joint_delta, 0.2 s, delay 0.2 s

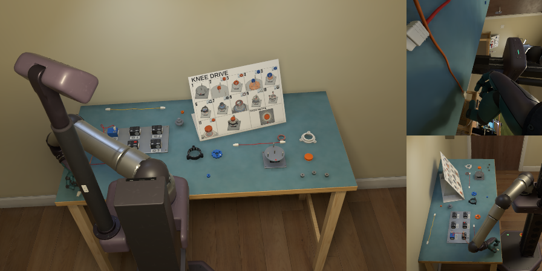R joints -57 81 -11 54 26 107 130, 260 384 29, -74 14 -65, -25 -97 7, 13, tips 17 27 107, 18 66 108, 6 44 74, -10 40 66, -21 39 60. Torso joints 793. Base. Camera -791 -227 1429, 69 4 -72, -1 -100 -7

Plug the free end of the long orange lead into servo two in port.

R503520501485500495498499t500500500i500500500m500500500r500500500l500500499 B500500500
